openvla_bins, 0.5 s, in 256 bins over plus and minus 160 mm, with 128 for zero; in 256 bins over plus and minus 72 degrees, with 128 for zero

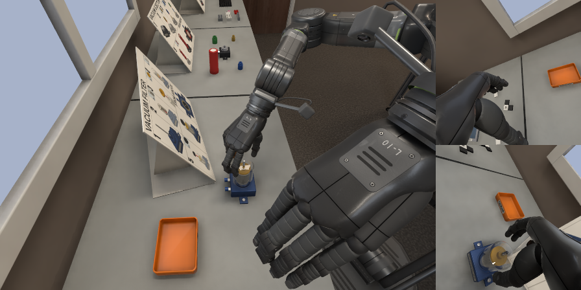R 69 44 610, 3 67 74, -71 53 -46, 68, tips 15 5 125, 24 88 125, 6 88 126, -10 40 64, -22 40 58. L 102 87 263, 3 67 74, 91 -33 26, 96, tips 15 12 123, 21 -106 124, 4 -106 125, -13 -107 122, -28 -104 102. Camera 1457, -3 -67 -74

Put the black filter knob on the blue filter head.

128 112 111 128 128 128 180 128 128 128 128 128 128 128 128 128 128 128 129 128 128 129 128 128 128 128 128 128 255 128 128 128 128 128 128 128 128 128 128 128 128 128 128 128
